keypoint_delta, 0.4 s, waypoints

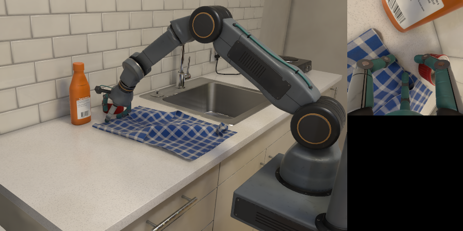R -218 478 1224, -42 84 34, 21 -27 94, 48, tips 0 -33 145, 27 16 146, -28 16 146. Camera 1412, 2 36 93, 100 -5 0

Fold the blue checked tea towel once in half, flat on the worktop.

R514459481502512441528515516t500476501i522512501m480512501
